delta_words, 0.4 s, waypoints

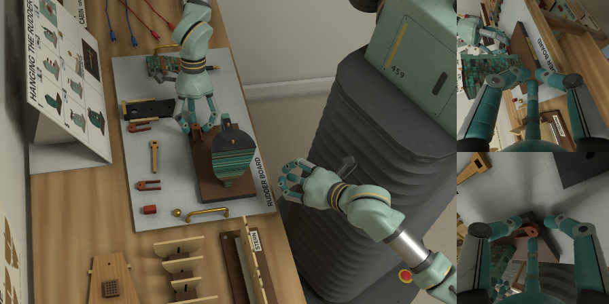R 24 1172 909, 8 92 -39, 75 20 63, 38, tips 0 -27 147, 24 14 146, -24 13 147. L 238 1115 732, -55 55 63, 79 60 16, 9, tips 0 12 146, 11 -6 147, -11 -6 147. Base. Camera 1215, 7 81 58, 100 -9 0

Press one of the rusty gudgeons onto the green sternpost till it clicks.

R right 1 down 1 tipaway 0 close 27t500509500i492495500m508496500 L right 0 tipaway 0 open 1t500501500i500500500m500500500 B500500500
